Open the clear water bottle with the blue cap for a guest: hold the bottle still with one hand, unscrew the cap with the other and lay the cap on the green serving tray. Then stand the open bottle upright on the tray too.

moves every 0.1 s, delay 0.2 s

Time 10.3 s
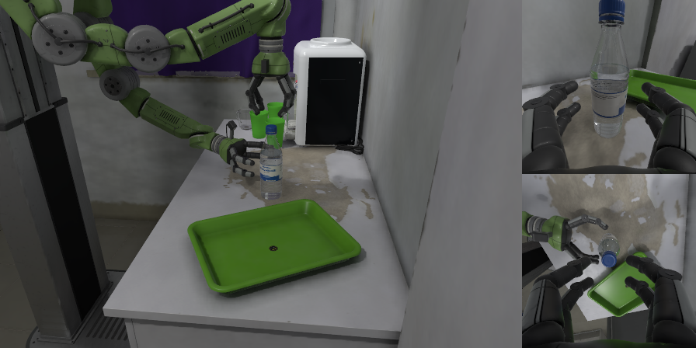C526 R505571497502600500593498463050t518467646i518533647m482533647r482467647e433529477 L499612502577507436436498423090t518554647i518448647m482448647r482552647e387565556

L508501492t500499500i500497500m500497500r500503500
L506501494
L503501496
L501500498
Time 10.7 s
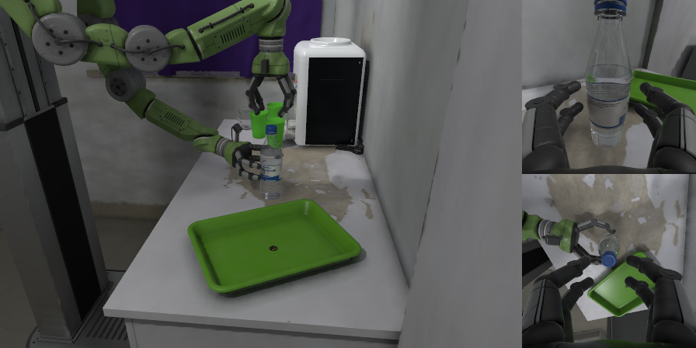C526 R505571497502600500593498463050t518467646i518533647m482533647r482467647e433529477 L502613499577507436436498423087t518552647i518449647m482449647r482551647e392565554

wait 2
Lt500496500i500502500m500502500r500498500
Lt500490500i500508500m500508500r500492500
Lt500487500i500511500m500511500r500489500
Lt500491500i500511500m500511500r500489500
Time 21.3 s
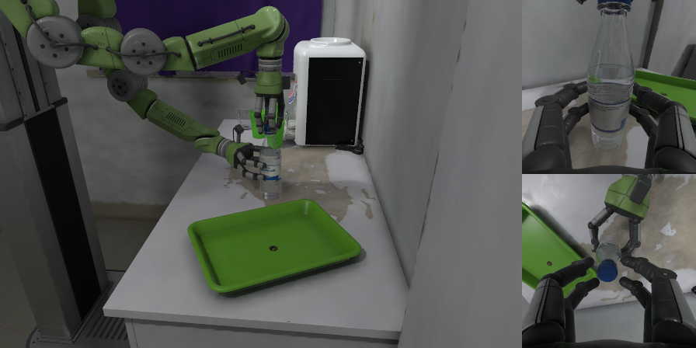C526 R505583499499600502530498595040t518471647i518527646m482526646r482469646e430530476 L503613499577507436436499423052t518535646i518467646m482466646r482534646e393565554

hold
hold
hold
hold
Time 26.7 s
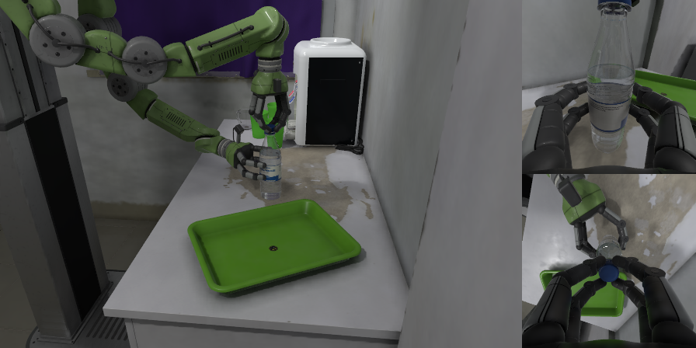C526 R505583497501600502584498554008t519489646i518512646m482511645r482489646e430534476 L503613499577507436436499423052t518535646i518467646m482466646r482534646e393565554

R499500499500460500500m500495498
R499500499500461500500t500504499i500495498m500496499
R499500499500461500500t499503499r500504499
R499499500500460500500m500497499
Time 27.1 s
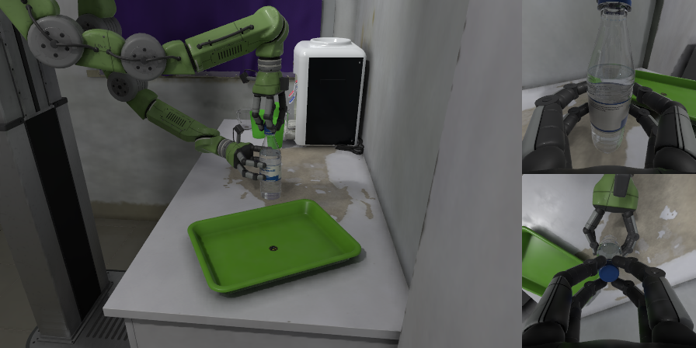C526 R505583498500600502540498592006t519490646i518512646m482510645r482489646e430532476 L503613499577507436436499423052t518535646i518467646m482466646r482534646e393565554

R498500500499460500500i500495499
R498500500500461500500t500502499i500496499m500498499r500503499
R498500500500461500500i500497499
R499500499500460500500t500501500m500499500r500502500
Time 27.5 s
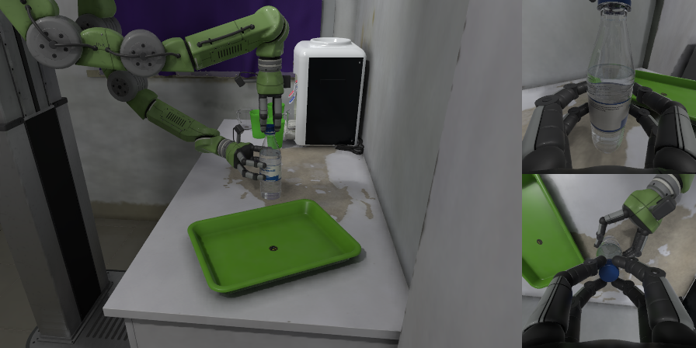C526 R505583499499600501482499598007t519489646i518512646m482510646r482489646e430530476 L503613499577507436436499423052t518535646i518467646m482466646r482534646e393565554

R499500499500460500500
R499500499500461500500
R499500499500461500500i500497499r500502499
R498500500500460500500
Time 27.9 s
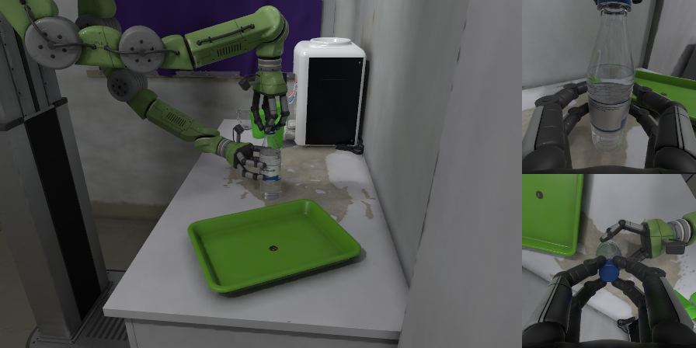C526 R504583499498600500430498571008t519489646i518513646m482511646r482489646e430528476 L503613499577507436436499423052t518535646i518467646m482466646r482534646e393565554

R498500500500460500500t499500499i500498499r500501499
R498500500500460500500t499500500i500498500m500500501r500501500
R499500499500460500500i500499500
R499500499500461499500t500503499i500496499m500497499r500504499
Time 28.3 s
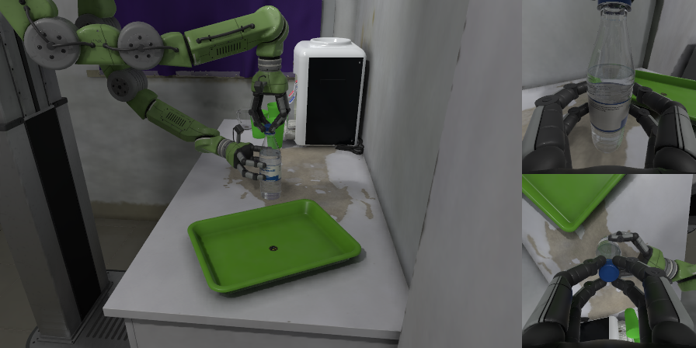C526 R503583499498600499402498520008t519489646i518513646m482511646r482488646e430526476 L503613499577507436436499423052t518535646i518467646m482466646r482534646e393565554

R499500499500461499500
R499500500500460500500t500502499m500498499r500503499
R499500499500460500500i500498499r500502499
R499500499500461500500m500499500
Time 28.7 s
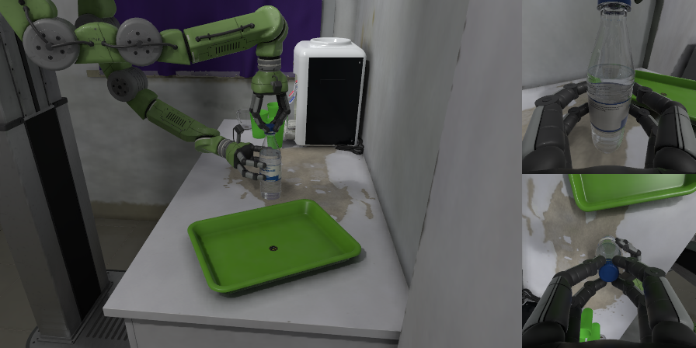C526 R502583499499600498408499462008t519489646i518512646m482511646r482489646e429524476 L503613499577507436436498423052t518535646i518467646m482466646r482534646e393565554

R499500499500461500500
R498500499500460500500i500497499
R498500500500460500500m500498499r500503499
R499500500500461500500i500496499e501502500
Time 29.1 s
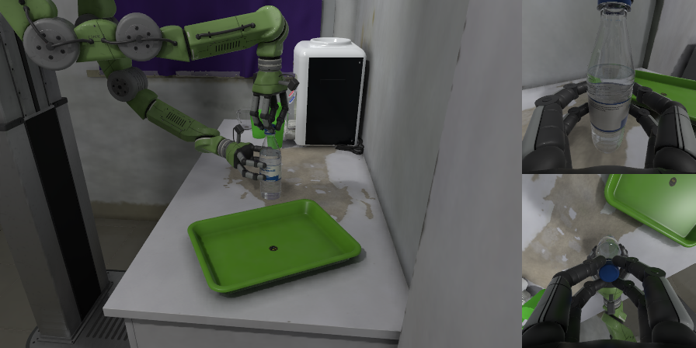C526 R502583498500600498445498417008t519489646i518513646m482511646r482489646e429521476 L503613499577507436436498423052t518535646i518467646m482466646r482534646e393565554

R499500500500462500500
R499500499500463500500t499502499m500497499
R499500499500465500500e500502500
R499500499500468500500 Le504497499
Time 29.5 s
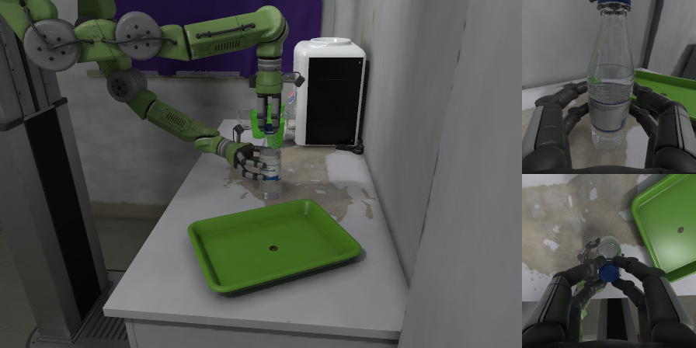C526 R502583497501600498500498400007t519489646i518512646m482511646r482489646e429521476 L503613499577507436436498423052t518535646i518467646m482466646r482534646e392566554

R499499499500473500500i500496499r500504499e500502500
R499499500500479500500t500503499i500495498m500496498
R499500500500486500500r500505498
R499499500501491500500
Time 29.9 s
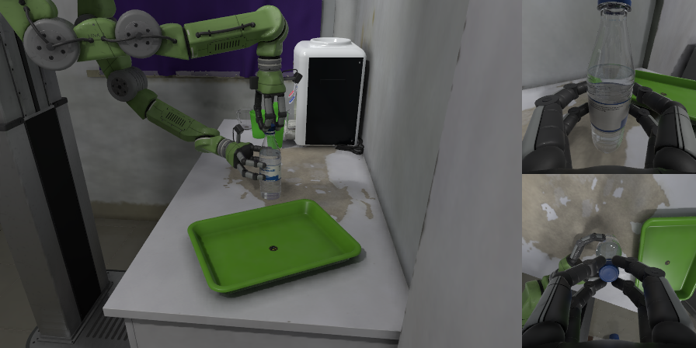C526 R503583497502600499543498410007t519489646i518512646m482511646r482489646e429521476 L503613499577507436436499423052t518535646i518467646m482466646r482534646e392566554

Rm500496499
R499499499500499500500
Rt499504499
hold
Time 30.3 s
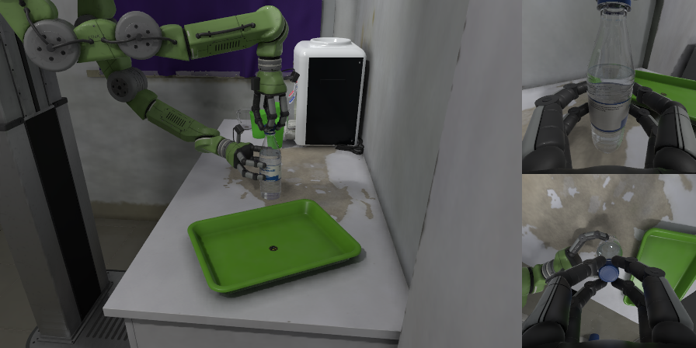C526 R503583497502600500553499415007t519489646i518512646m482510646r482489646e429521476 L503613499577507436436498423052t518535646i518467646m482466646r482534646e392566554

R499499500500499499500
R499499500500496499500t500503499i500496499m500497499r500503499
R499498499500492500500i500497499m500498499
R499498499500489500500t500502499r500502499
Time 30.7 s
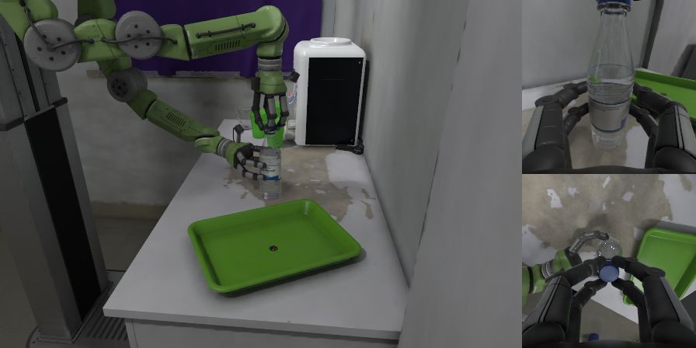C526 R503583497503600499554498416007t519489646i518512646m482511646r482489646e429521476 L503613499577507436436498423052t518535646i518467646m482466646r482534646e392566554

R499497499500488500500i500498500m500499500r500501500
R498498500500489500500t499501500
R498497500500490500500i500498499
hold
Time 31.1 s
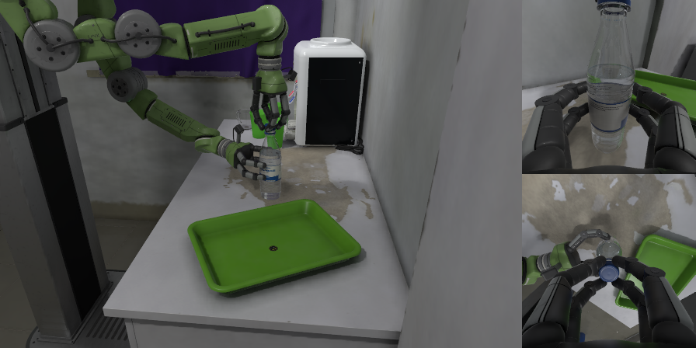C526 R503582496502600499567498426008t519489646i518513647m482511646r482489646e429520476 L503613499577507436436498423052t518535646i518467646m482466646r482534646e392566554

Ri500498499m500499500
Rr500501500
Ri500499500
Rt500503499i500497499m500497499r500502499
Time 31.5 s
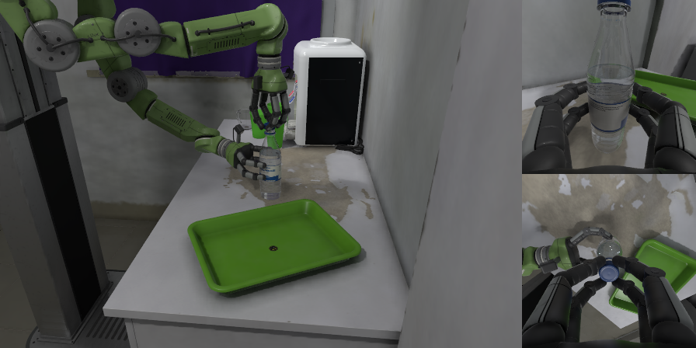C526 R503582496502600500572498430008t519488647i518513646m482512647r482489646e429520476 L503613499577507436436498423052t518535646i518467646m482466646r482534646e392566554

Rt500506498i500492497m500492497r500508497
Rt500509496i500488495m500489495r500511495
Ri500488495
Rt499507497i500489496
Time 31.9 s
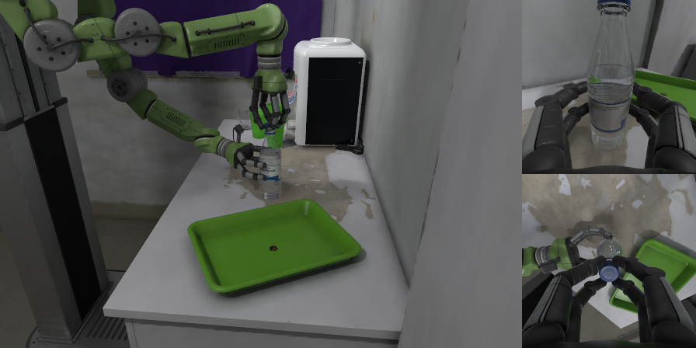C526 R503582496502600500572498430006t519490646i518512646m482510646r482490646e429520476 L503613499577507436436498423052t518535646i518467646m482466646r482534646e392566554

Rt499505498i500491497m500493497r500508497
Ri500492498m500494498r500506498
Ri500492497
R499498499 Lt500479495i500531490
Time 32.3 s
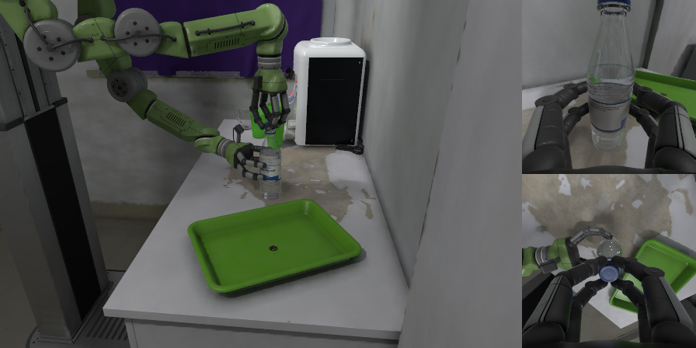C526 R503582496502600500572498430005t519490646i518511646m482510646r482490646e429520476 L503613499577507436436498423052t518535646i518467646m482466646r482534646e392566554

R499495499i500493497
R498493500
R498492500t499504499m500494498r500506498
R498493499
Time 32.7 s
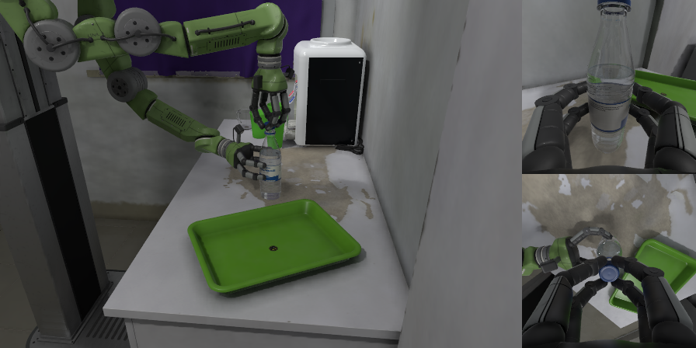C526 R503580496502600500572498430005t519490646i518511646m482510646r482490646e429519476 L503613499577507436436498423052t518535646i518467646m482466646r482534646e392566554

R499493499500501500500
R499492498500502501500r500506498
R499488495501503501500i500494498m500495498r500505498
R498486489501505500500
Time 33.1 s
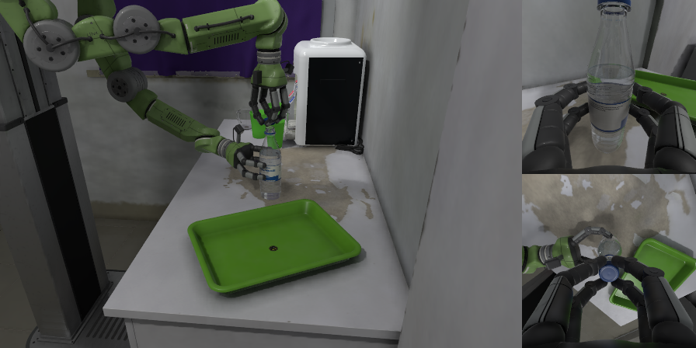C526 R503578496502600500571498430006t519490647i518511646m482510646r482490646e429517476 L503613499577507436436498423052t518535646i518467646m482466646r482534646e392566554

R496487484500506500500t500504498i500495498m500496498r500504498
R494490478499506500500
R493493474500507500500
R492496471500508500500i500494498m500495499r500505499
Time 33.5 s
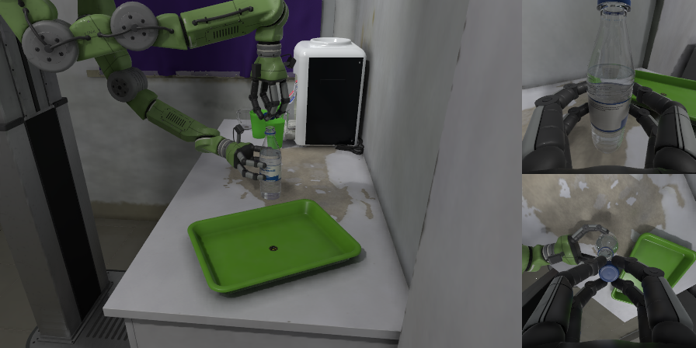C526 R502572491502600500566499425006t519490647i518512646m482510646r482490646e427516472 L503613499577507436436498423052t518535646i518467646m482466646r482534646e392566554

R493497469500509500500t499506498i500491497m500493498r500508498
R493499467500509501500t499507498i500490496m500491497r500509497
R493502466499509501500
R492504466499509501500t499506498i500492497m500493497r500507497
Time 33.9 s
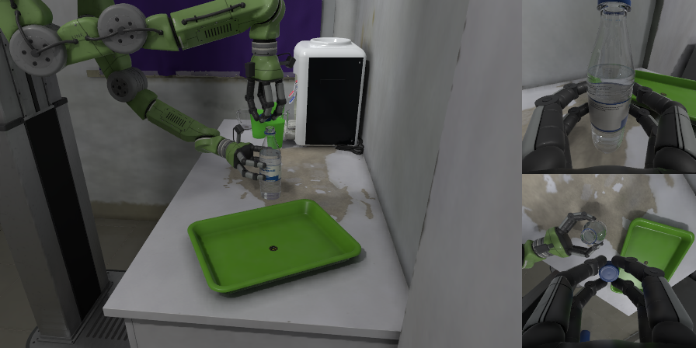C526 R499571479503600500556499417005t519490646i518511646m482510646r482490646e423518466 L503613499577507436436498423052t518535646i518467646m482466646r482534646e392566554

R492505466500509500500t499504498i500493498m500494498r500506498
R492506467500509500500t499503498i500495498m500496498r500504498
R492508467499509500500t499502499i500496499m500497499r500503499
R492510468499509500500m500497499
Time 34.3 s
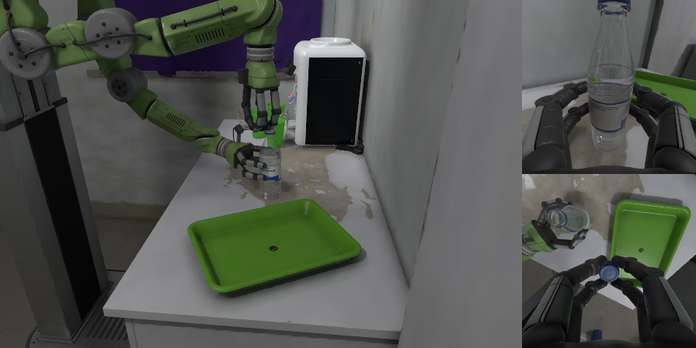C526 R496573464502600500544499410005t519490647i518512647m482510646r482490646e419520460 L503613499577507436436498423052t518535646i518467646m482466646r482534646e392566554

R492511469500509500500t500504499m500496499
R493512470500509500500i500495498r500504498
R493513470499509500500
R492515471499509500500t499503499r500503499
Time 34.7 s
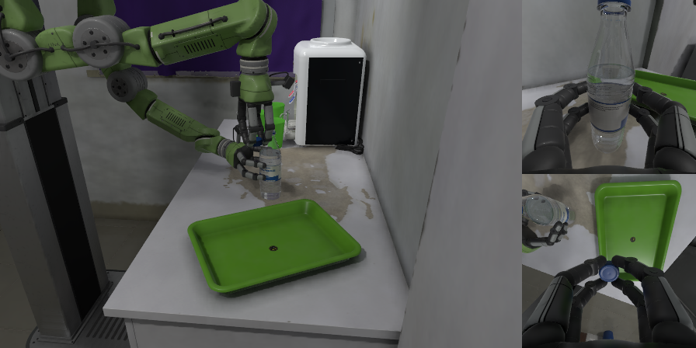C526 R492577451502600500531499405006t519490647i518512647m482511647r482490647e416524455 L503613499577507436436498423052t518535646i518467646m482466646r482534646e392566554

R492518472500510500500i500496498m500497499
R493520473500509500500t499502499i500497499m500498499r500502500
R494521475499509500500
R494524477499509500500r500502499
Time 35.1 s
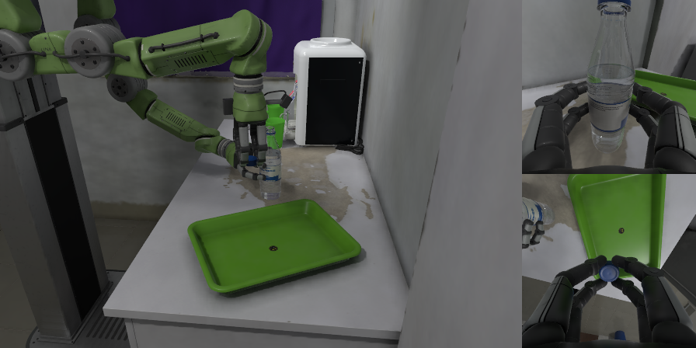C526 R489585438502600500517499402006t519490647i518512647m482510647r482489647e414528451 L503613498577507436436498423052t518535646i518467646m482466646r482534646e392566554

R495526478500509500500i500497499m500498499
R495527480500509500500
R495528483500509500500i500496499r500503499
R496529486499509499500t500503499m500496499
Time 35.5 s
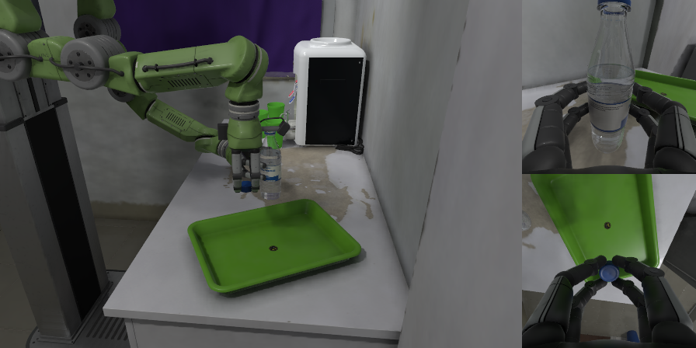C526 R487596428501600499504499400007t519490647i518512647m482511646r482489647e414533447 L503613498577507436436498423052t518535646i518467646m482466646r482534646e392566554

R497530488499509499500i500495499r500504499
R497531492500509499500i500495498
R498531494500508499500t499503499
R498530495499505499500i500496498m500497499r500503499
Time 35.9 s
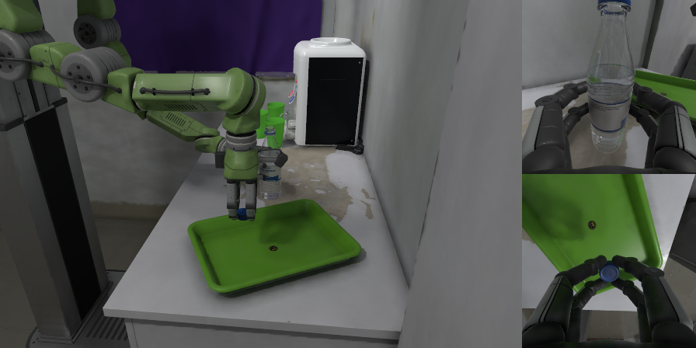C526 R485609422500600499491499400006t519490647i518512647m482511647r482489647e414538445 L503613498577508436436499423052t518535646i518467646m482466646r482534646e392566554

R498528496i500497499m500498499r500502499
R499524498t499502499i500498499
R499521499
R499517499
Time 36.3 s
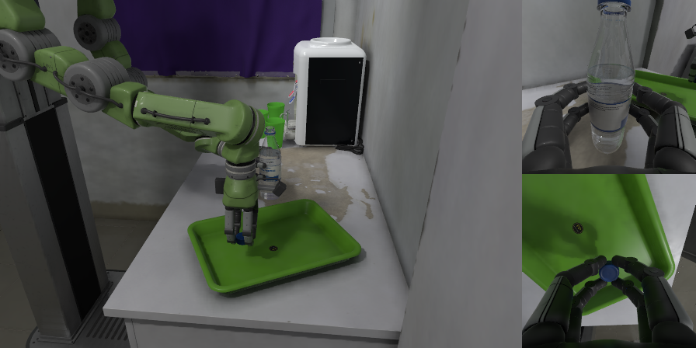C526 R485622420500600498484499401006t519490647i518512647m482511647r482489647e415542444 L503613498577508436436498423052t518535646i518467646m482466646r482534646e392566554

R499513500t500503499i500496499
R500509500t500504499i500495499m500496499r500504499
R500505501500500500500
R500501500i500495498
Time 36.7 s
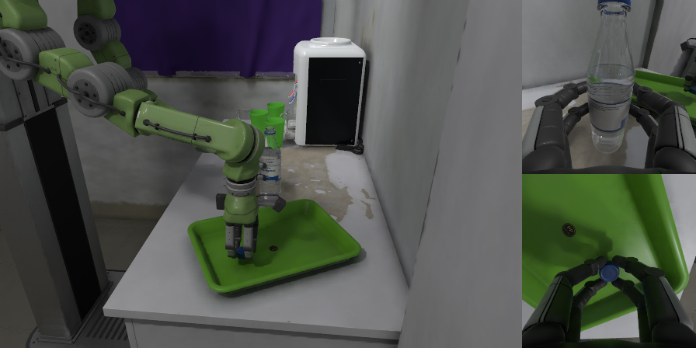C526 R485629420501600498484498401007t519490647i518512647m482511647r482489647e416544444 L503613498577507436436498423052t518535646i518467646m482466646r482534646e392566554

Rr500503499
Rt499503499i500496498m500497499
R499499501i500497499r500502499
Rt499502499m500498499
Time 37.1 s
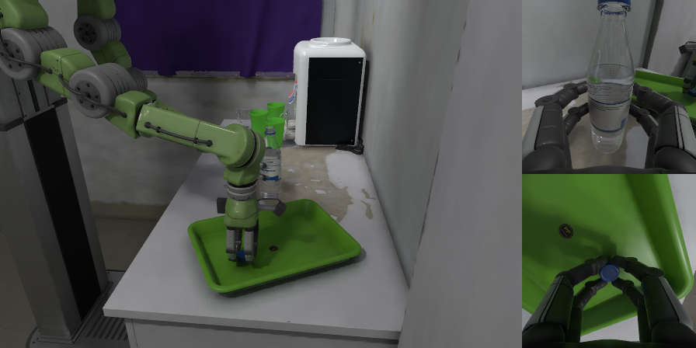C526 R485630420501600498484498401006t519490647i518512647m482511647r482490647e417544444 L503613498577507436436498423052t518535646i518467646m482466646r482534646e392566554

hold
hold
R499499501i500497499
hold
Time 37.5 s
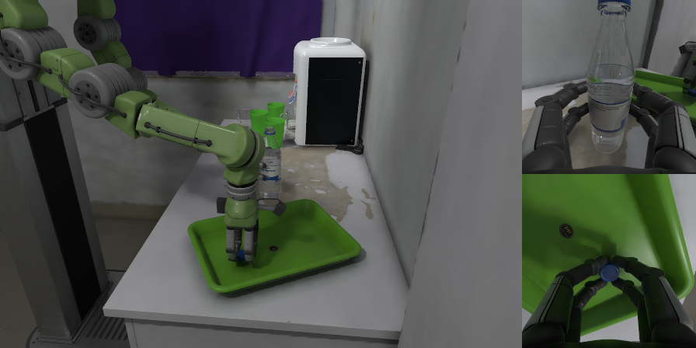C526 R485630420501600498484498401007t519490647i518512647m482511647r482489647e417544444 L503613498577507436436498423052t518535646i518467646m482466646r482534646e392566554

hold
hold
R500501501
R500503501
R499503501
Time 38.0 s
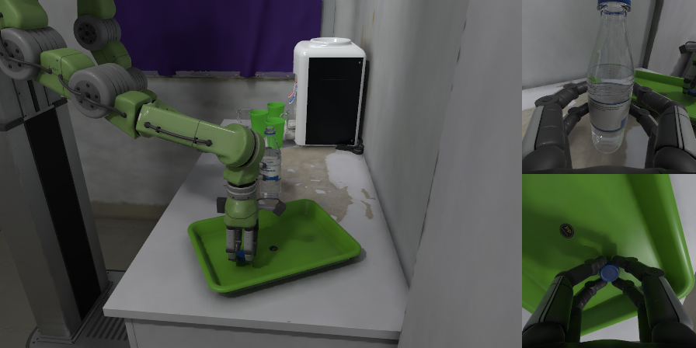C526 R485630420501600498484498401007t519490647i518512647m482511647r482489647e417544444 L503613498577507436436498423052t518535646i518467646m482466646r482534646e392566554

R498504500
R498504500
R499503500
hold
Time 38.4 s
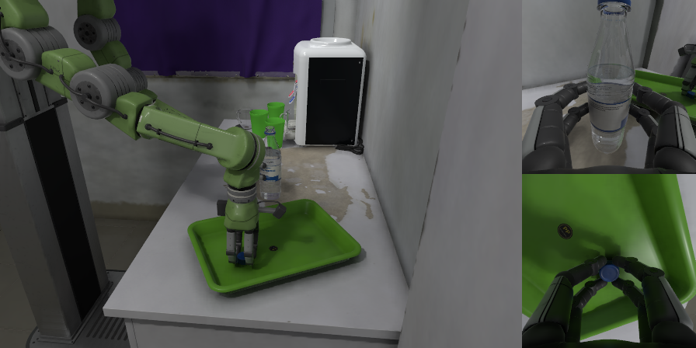C526 R485632420501600498484499401007t519490647i518512647m482511647r482489647e417545444 L503613498577507436436498423052t518535646i518467646m482466646r482534646e392566554

hold
hold
Rt500501500i500499500m500499500r500500499
Rt500495500i500504500m500505500r500495500
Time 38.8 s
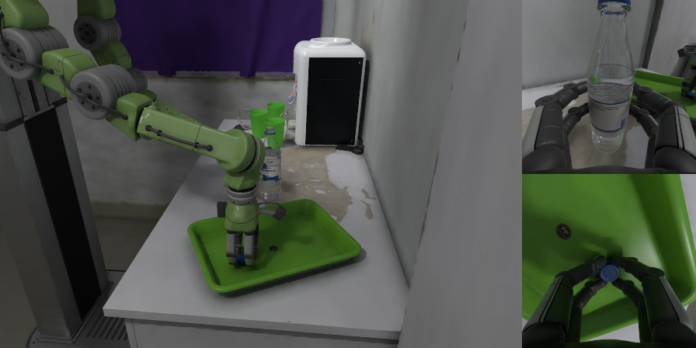C526 R485633420501600498484498401007t519490647i518512647m482511647r482489647e417545444 L503613498577507436436498423052t518535646i518467646m482466646r482534646e392566554

Rt500489500i500509500m500511500r500489500
Rt499487499i500511499m500512500r500488500
Rt499490499m500510500r500489500
Rm500505500r500494500
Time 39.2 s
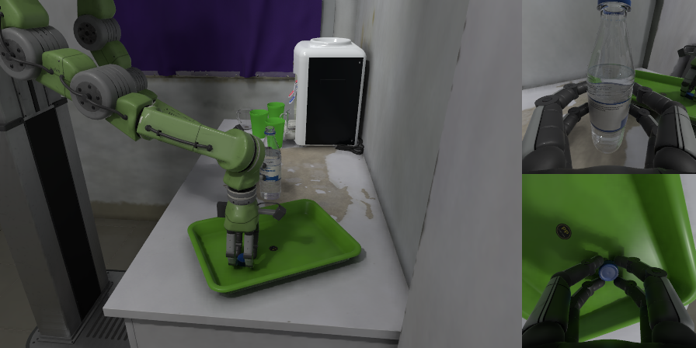C526 R485633420501600498484498401023t519480647i518519647m482519647r482481646e417545444 L503613498577507436436498423052t518535646i518467646m482466646r482534646e392566554

Rt500499500i500502500r500498500
hold
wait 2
R499497500t500497500i500503500m500503500r500497500e497506501 Le497507501
R499493500500501499500t500491500i500509500m500509500r500492500
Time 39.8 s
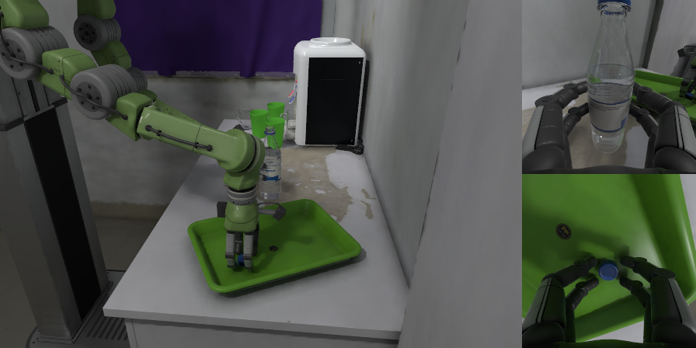C526 R485633420501600498484498401032t518476646i518524646m482524647r482476646e417545444 L503613498577507436436498423052t518535646i518467646m482466646r482534646e392566554

R499487500500502499500t500486500i500514500m500514500r500486500
R498481500500503500500t500483500i500518500m500517500r500483500
R497478499500504500500t500484500i500517500m500517500r500483500
R496474498500505500500
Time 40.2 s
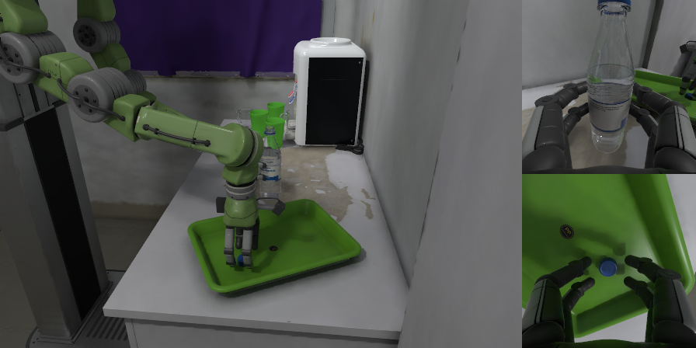C526 R485628420502600498482499402057t518463647i518536647m482536647r482464647e415546444 L503613498577507436436498423052t518535646i518467646m482466646r482534646e391567555

R493471497500505500500
R491468495500505501500
R489469492500506501500
R488471491500506501500
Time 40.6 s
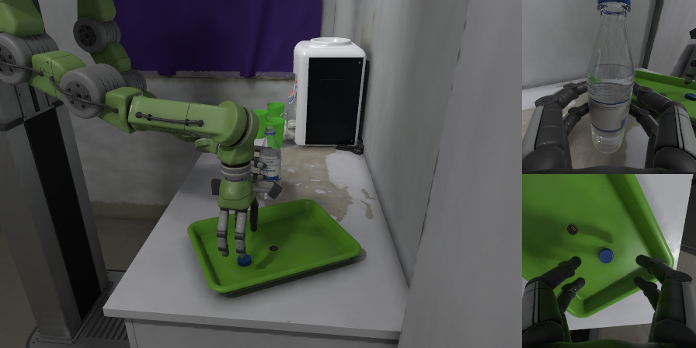C526 R483616419502600498475498403079t518452647i518547647m482547647r482453647e411544445 L503613498577507436436498423052t518535646i518467646m482466646r482534646e391567555

R486472489501505501500
R484473487500505501500
R483475486500506501500 Lm500530492
R482477485500506501500
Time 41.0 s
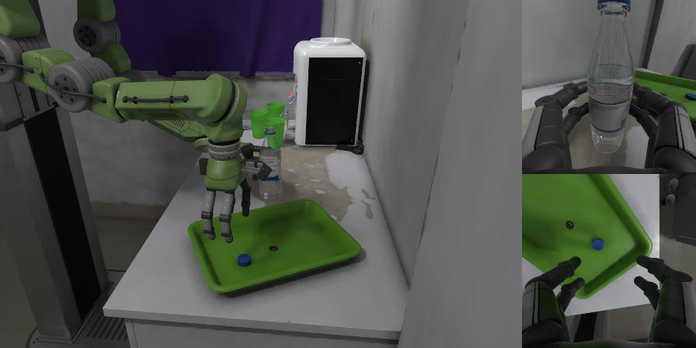C526 R477604414502600498467499406079t518452647i518547647m482548647r482453647e406541444 L503613498577507436436498423052t518535646i518467646m482466646r482534646e391567555

R481479484500506501500
R480480483500505501500
R480483483500505500500
R480486484500505500500
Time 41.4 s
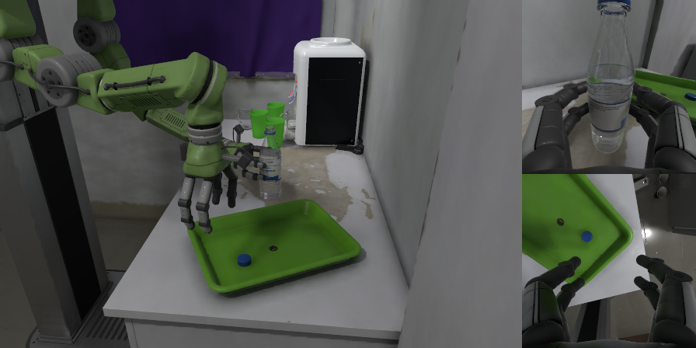C526 R469594408501600498459499409079t518452647i518547647m482548647r482453647e402538443 L503613498577507436436498423052t518535646i518467646m482466646r482534646e391567555

R482488487500504501500
R486490489500503501500
R491493492500503501500
R494496496
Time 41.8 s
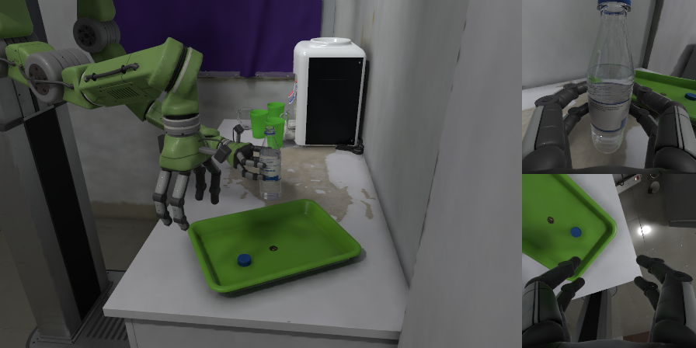C526 R462589402502600498453499412079t518452647i518547647m482548647r482453647e398536442 L503613498577507436436498423052t518535646i518467646m482466646r482534646e391567555

R496498498
hold
hold
R499499501
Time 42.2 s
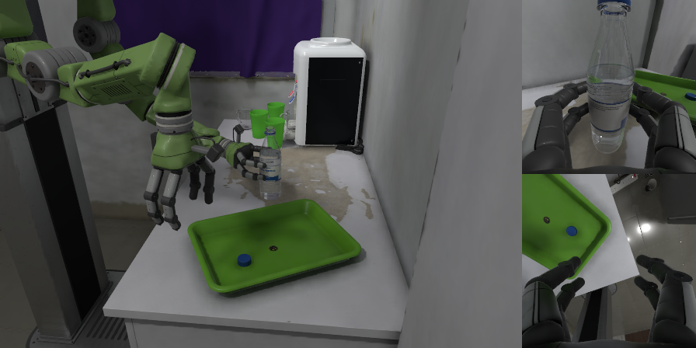C526 R460588400501600498452499412079t518452647i518547647m482548647r482453647e397535442 L503613498577508436436498423052t518535646i518467646m482466646r482534646e391567555

hold
L499498501
L499497501
L500494500
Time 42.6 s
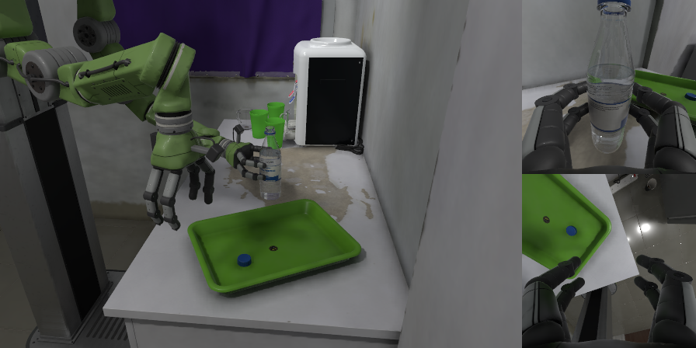C526 R460588400501600498452499412079t518452647i518547647m482548647r482453647e397535442 L503613498577508436436498423052t518535646i518467646m482466646r482534646e391567555

L500492500
L500491500
L500492501
L500493501
